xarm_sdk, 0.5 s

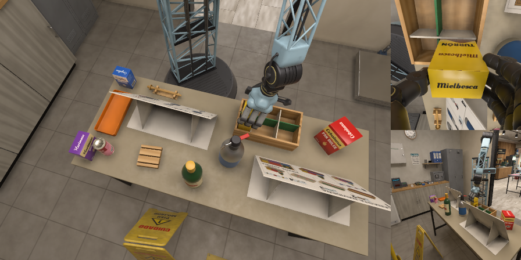R 651 -92 178, -11 -12 -99, 71 -71 0, 73, tips 0 -46 176, 30 49 178, 0 50 178, -30 49 178. Camera 937 -462 1003, -36 15 -92, 46 89 -4
arm.set_servo_cartesian([651.2, -92.2, 177.7, 179.7, 9.4, 44.9])
arm.set_gripper_position(405)
arm.move_thumb(0.0, -46.2, 175.6)
arm.move_index(30.3, 49.4, 178.1)
arm.move_middle(0.0, 49.7, 178.1)
arm.move_ring(-30.3, 49.1, 177.8)

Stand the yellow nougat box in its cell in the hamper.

arm.set_servo_cartesian([650.7, -93.9, 163.8, 179.6, 9.3, 44.9])
arm.set_gripper_position(322)
arm.move_thumb(0.0, -19.0, 169.0)
arm.move_index(30.3, 34.7, 176.2)
arm.move_middle(0.0, 34.9, 176.2)
arm.move_ring(-30.3, 34.8, 176.0)
